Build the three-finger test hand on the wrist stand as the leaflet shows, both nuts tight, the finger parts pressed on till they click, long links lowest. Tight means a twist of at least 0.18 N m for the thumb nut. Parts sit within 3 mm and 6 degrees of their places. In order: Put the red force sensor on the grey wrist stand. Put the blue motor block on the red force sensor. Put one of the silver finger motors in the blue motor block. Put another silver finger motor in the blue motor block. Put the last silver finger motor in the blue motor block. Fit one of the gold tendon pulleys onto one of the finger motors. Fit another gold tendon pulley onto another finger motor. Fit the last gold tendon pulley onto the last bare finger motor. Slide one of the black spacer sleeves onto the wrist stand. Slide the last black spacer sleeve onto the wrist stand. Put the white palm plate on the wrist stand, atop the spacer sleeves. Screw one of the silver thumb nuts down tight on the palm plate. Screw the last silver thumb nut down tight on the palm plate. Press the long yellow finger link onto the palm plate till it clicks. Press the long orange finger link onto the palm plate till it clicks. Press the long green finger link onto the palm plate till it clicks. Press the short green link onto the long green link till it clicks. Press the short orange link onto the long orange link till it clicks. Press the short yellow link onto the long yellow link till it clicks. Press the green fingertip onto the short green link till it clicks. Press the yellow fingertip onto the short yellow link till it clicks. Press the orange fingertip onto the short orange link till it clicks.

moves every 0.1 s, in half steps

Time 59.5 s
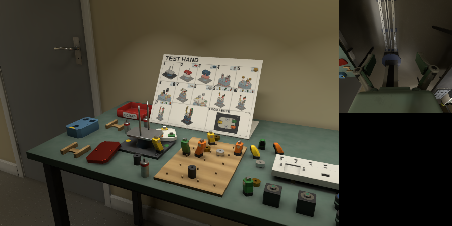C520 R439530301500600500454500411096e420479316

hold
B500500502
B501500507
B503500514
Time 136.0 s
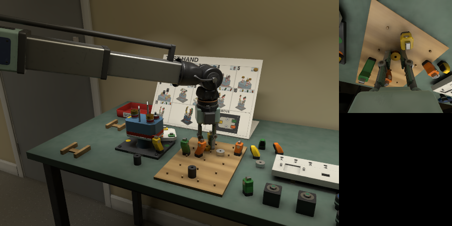C520 R526605464501600500600499505023e503544456

R486410503
R473400509
R452402515
R433410521
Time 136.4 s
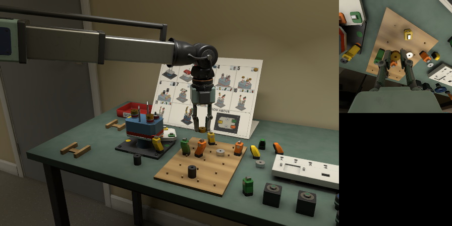C520 R521588465501600500600499505023e499530457

R413422529
R398432535
R387440541
R382444539
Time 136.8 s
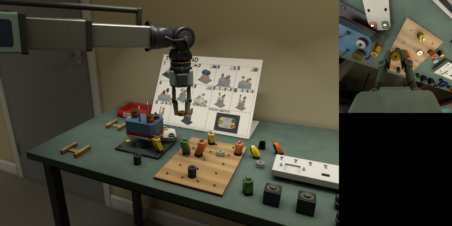C520 R503576471501600500600499505023e483519461

R381450537
R391460534
R419484524
R450510516
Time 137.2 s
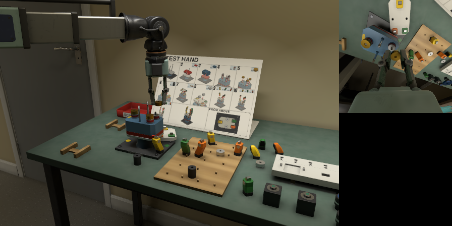C520 R486571477501600500600499505023e465513465

R479522506
R489522505
R494514502
hold
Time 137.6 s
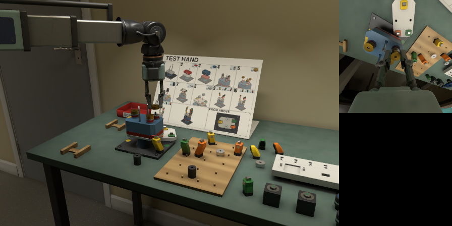C520 R484574477501600500600499505023e462515466

hold
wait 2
R501504497
R500508494
R500512494
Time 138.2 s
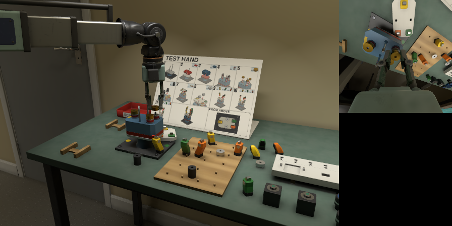C520 R484575477501600500600499505023e462516465

R500512496
R501512497
R502512499
R502512499
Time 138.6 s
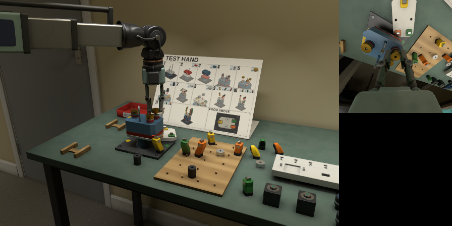C520 R484577477501600500600499505023e462518465

R500514500
R501512497
hold
hold
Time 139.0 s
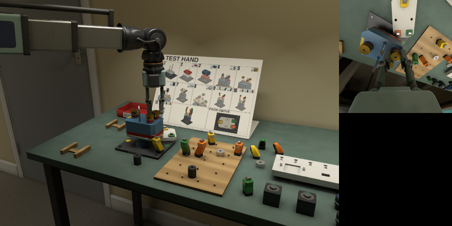C520 R484579476501600500600499505023e462520465

R500500500
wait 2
R500502500
R500504500
R500508500
hold
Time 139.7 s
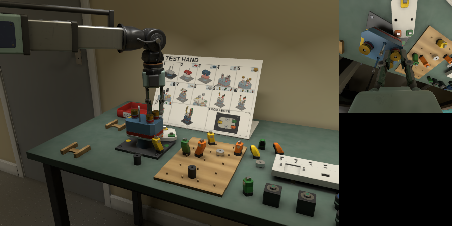C520 R484579476501600500600499505023e462520465

hold
R500504500
R502502499500500500514
R502502499500500500510
hold
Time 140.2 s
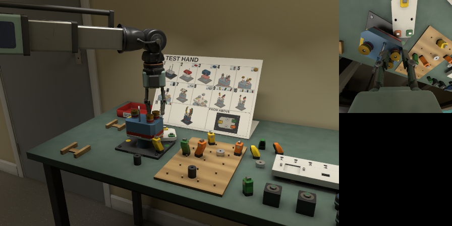C520 R485580476501600500600499505038e462520465

hold
hold
hold
R497464499
R496430495500506500500
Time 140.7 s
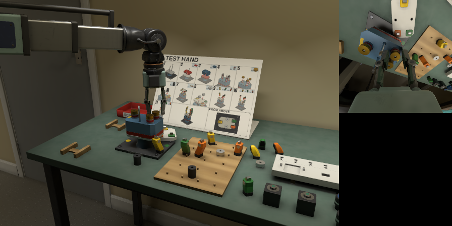C520 R485579476501600500600499505034e462519465

R491410484500520500500
R488418470500538500505
R479440454499560503500
R473460438499580503500
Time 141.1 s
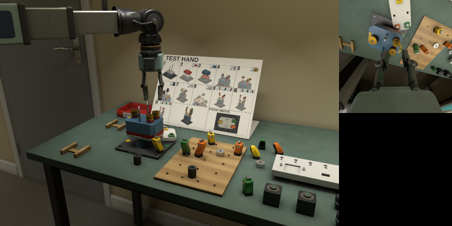C520 R483564472501600500599499486034e460507461

R465486424500598500500
R459508415500608500500
R460530417500604500500
R464548428498594501500
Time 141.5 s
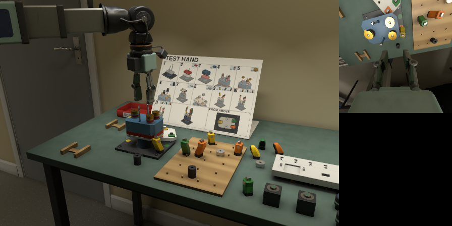C520 R476564459500600500574500433039e453507449

R471566439498580501500
R476582447498566501500
R483598457500550500500
R487610469500536500500
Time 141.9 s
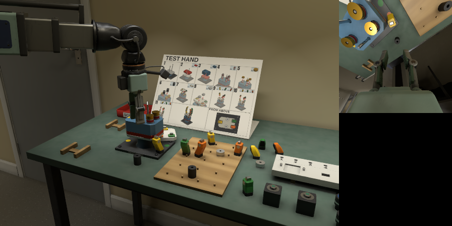C520 R472577449500600500540500408039e449518441

R491612482500520500500
R494606490500510500500
R497582497
R500554500
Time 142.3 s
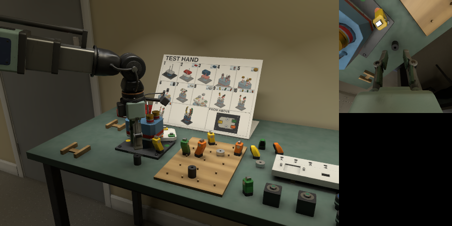C520 R471596447500600500531500405039e448533439

R500526500
R500510500
hold
hold
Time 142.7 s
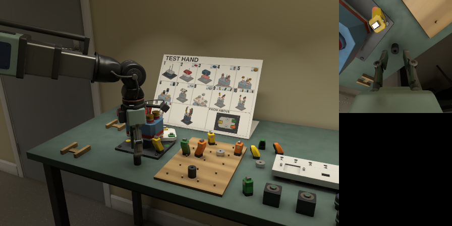C520 R471599447500600500531500405039e448536439

R501516502
R502532504500502500500
R502546504
R502546504
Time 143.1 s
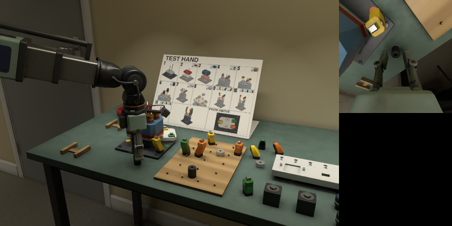C520 R471604447500600500530500405039e448539439

R501538502
R501526502
hold
hold
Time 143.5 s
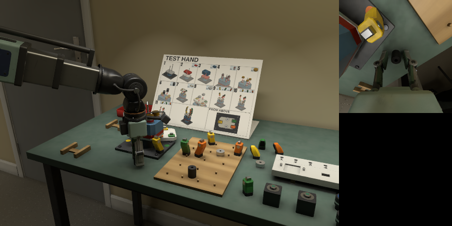C520 R471609447500600500530500405039e449544439

hold
R500500500500500500461
hold
hold
hold
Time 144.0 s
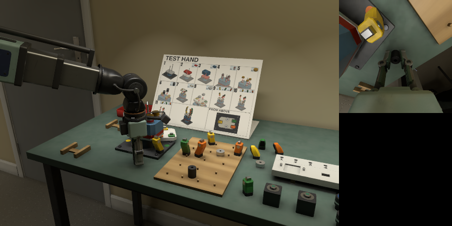C520 R471608447500600500530500405023e449544440

hold
hold
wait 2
R499464498
R497424497
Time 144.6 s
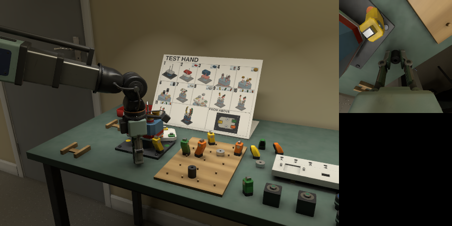C520 R471606447500600500530500405022e449543439

R495382498
R493360503500502500500
R497354514500508500500
R500358526500514500500
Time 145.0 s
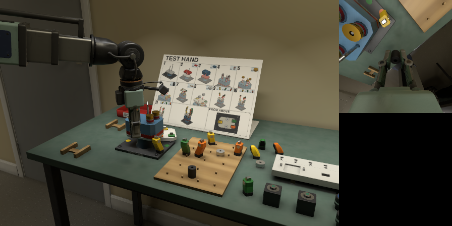C520 R470582448500600500528500404022e447525439

R502374538500524500500
R503390550498534501500
R503414576500552500500
R504436595500564500500
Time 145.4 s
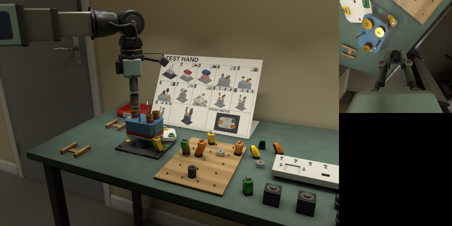C520 R471564458500600499506499400022e447508446

R506476588500560500500
R505508565500546500500
R504526537500526500500
R502526521502512499500
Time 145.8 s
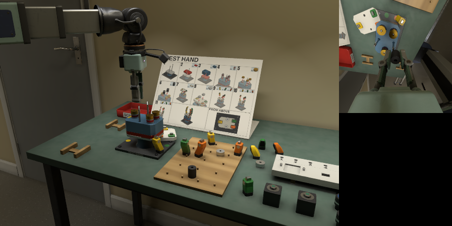C520 R472565468500600499480499402022e449507457

hold
R500506504
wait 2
R501502502
R503506501
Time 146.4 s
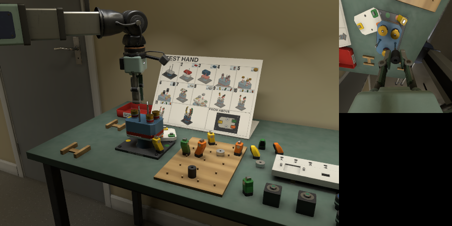C520 R472566469500600500480500402022e449509458

R503510503
R503514503
R503514503
R503514503
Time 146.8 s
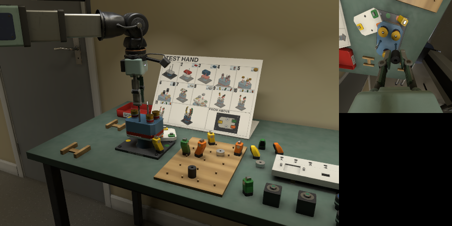C520 R472568470500600500480500402022e450510459

R503512501
hold
hold
hold
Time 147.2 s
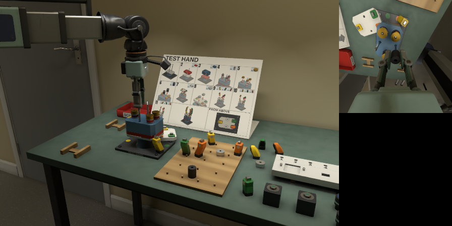C520 R473570470500600499480499402022e450512459

hold
R501518502
R500536500
R498556501
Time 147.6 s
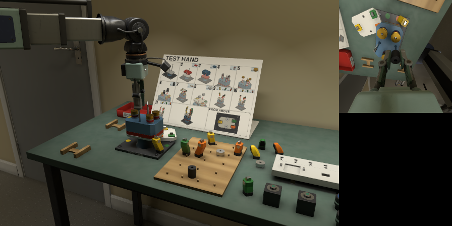C520 R472572470500600499480499402022e450514459

R496564502
R498554501
R499538503
R499520503
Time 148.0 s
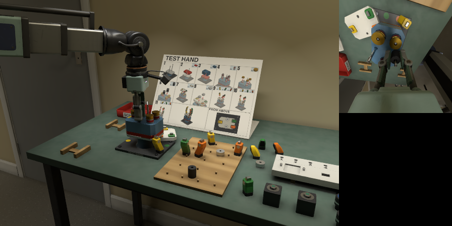C520 R472581470500600500480500402022e450521458

hold
hold
R500500500
R500500500501502502515
R500500500501502502509
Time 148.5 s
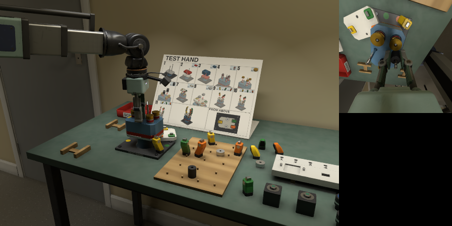C520 R472582470500600500479500402024e450522458

hold
hold
hold
hold
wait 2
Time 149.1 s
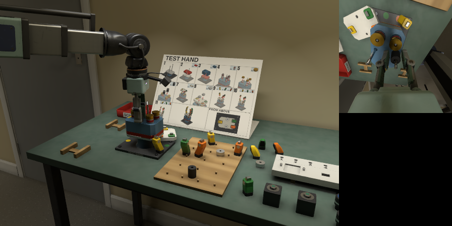C520 R472582470500600500479500402031e450522458

R498470501
R498442501
R498418501
R501416497500500500507
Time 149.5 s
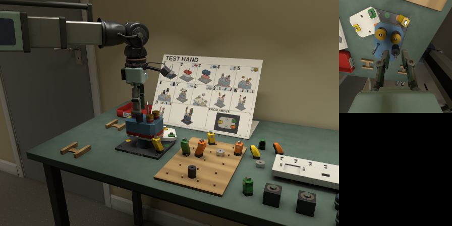C520 R472572470500600500479500402031e450515458

R511432489
R522454474498504501500
R542490449498508501500
R560522426500512500500
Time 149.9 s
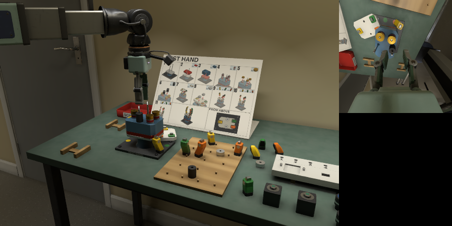C520 R476566464499600499476499403038e453508455

R575544409500514500500
R582552404499516498500
R584556403499516498500
R584560403499516498500
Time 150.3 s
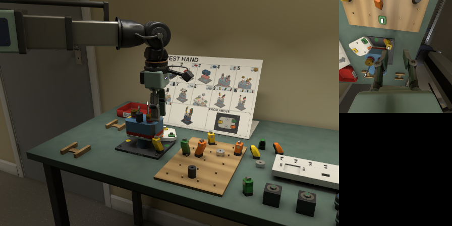C520 R490575448500600500467500406038e465515442

R584562403500514500500
R585560407500514500500
R586558409498516501500
R583556412497516499500
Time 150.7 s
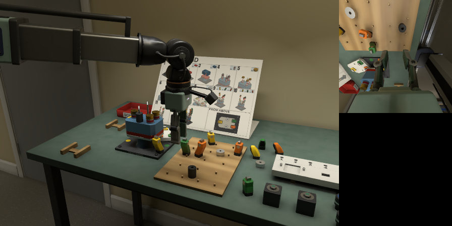C520 R505585432499600500459500409038e479524429

R566566430497512499500
R545568451499508498500
R523554476
hold
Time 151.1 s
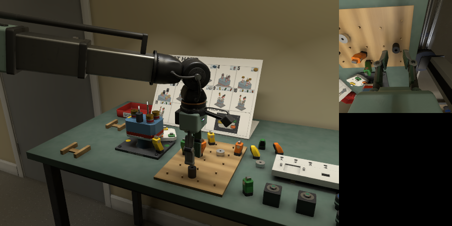C520 R513595424500600500455500411038e488533421

hold
hold
hold
R496516502
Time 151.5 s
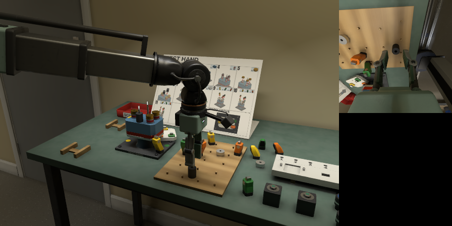C520 R513596424500600499455499411038e488534421

R494534500
R494552500
R496556500
R497548499
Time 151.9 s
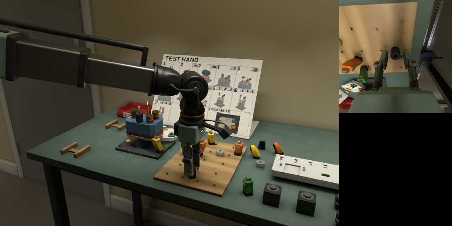C520 R511604424500600499455499411038e487540421

R499534498
hold
hold
R500502500
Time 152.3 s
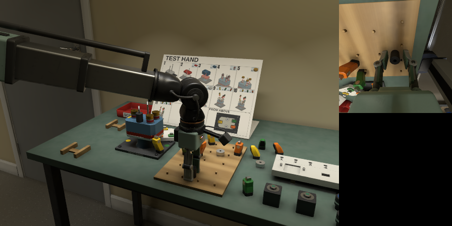C520 R512607423500600499455499411038e487544421

R500500500500502500462
hold
R500500500
hold
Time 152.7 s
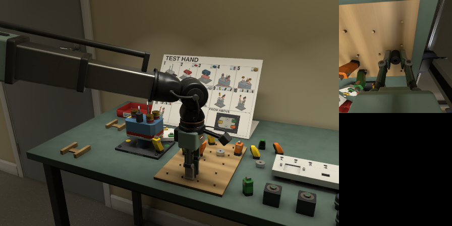C520 R512607423500600499454499411022e487544421

hold
hold
R495470509500498500500
R487440520
R472420548500494500500
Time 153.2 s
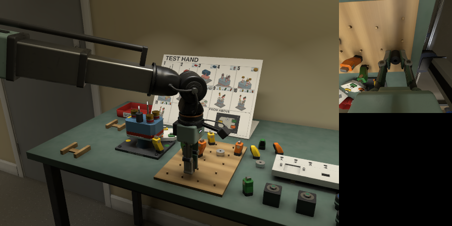C520 R510601425500600499455500411022e486541422

R457420574500490500500
R448426595501486502500
R443428605501486502500
R442430608503486501500
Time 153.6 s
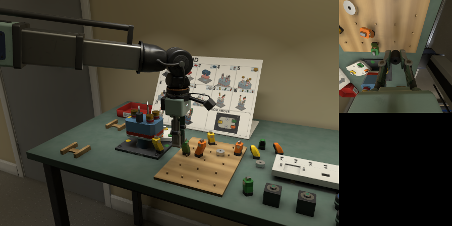C520 R502588441500600499461499408022e479529434

R442430608502486499500
R440428607502486499500
R437426605500486500500
R435426606500486500500
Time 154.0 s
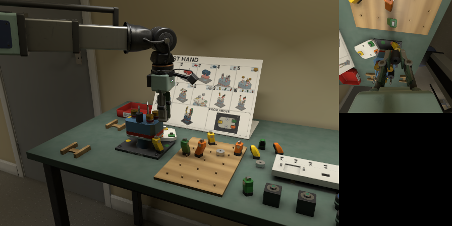C520 R491576460500600499469500405022e469518449

R433426607501486502500
R436430604501486502500
R443438594501488502500
R458468571502490499500
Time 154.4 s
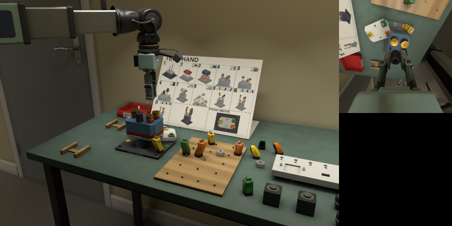C520 R481564477500600499477499403022e459508464

R472498544502494499500
R483516522
R490518513
hold
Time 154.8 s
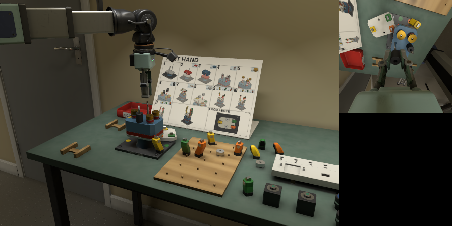C520 R478566482500600500479500402022e456508469

hold
R500502500
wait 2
R500502500
R501506497
R501510497
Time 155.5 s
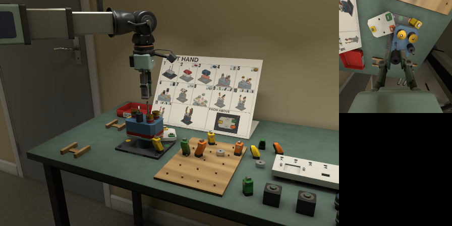C520 R478567482500600500479500402022e456509469

R501514497
R502514499
R501514497
R501514497
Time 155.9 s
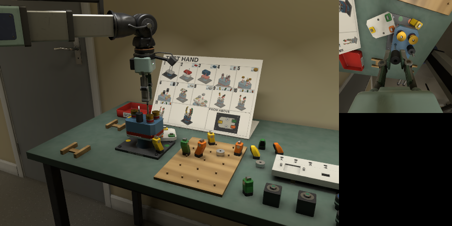C520 R478569481500600500479500402022e456511469

R501512497
hold
hold
R499508498
hold
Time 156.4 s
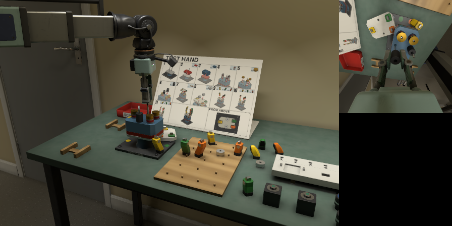C520 R478570481500600501479501402022e456512468

R500508500
hold
hold
R497516499
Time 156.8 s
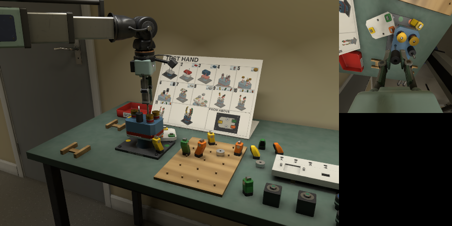C520 R478571481500600500479500402022e456512469

R496536500
R494554502
R495562504
R496554502
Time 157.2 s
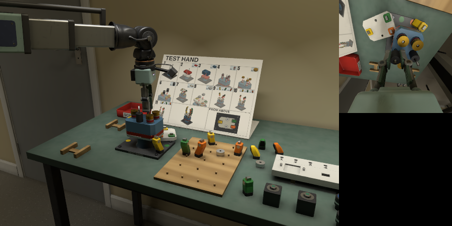C520 R478579482501600500479500402022e456519469

R496540502
hold
R497510499
hold
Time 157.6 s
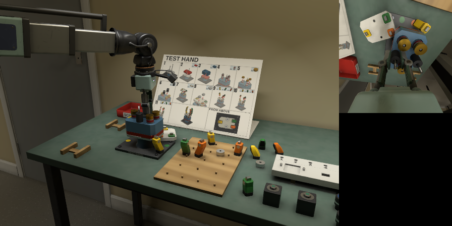C520 R478583482501600500479500402022e455523469

hold
hold
R500500500500500500500
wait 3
R500500500500500500515
R500500500500500500509
hold
